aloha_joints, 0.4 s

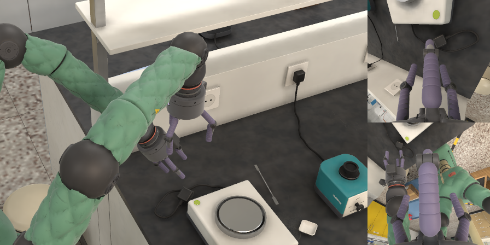R joints -34 25 7 68 -17 92 35, 495 11 404, 0 0 -100, 0 -100 0, 102. L joints -4 5 29 106 -56 16 -16, 563 159 151, 52 -11 -85, -79 -44 -43, 57. Torso joints 222. Camera -19 -892 1351, 37 66 -65, 89 -46 4
[-0.067, 0.082, 0.505, 1.848, -0.973, 0.274, -0.285, 0.56, -0.591, 0.432, 0.117, 1.192, -0.290, 1.600, 0.612, 1.00, 0.222]

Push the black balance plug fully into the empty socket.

[-0.064, 0.080, 0.520, 1.841, -0.995, 0.267, -0.264, 0.56, -0.590, 0.444, 0.087, 1.223, -0.290, 1.588, 0.615, 1.00, 0.180]
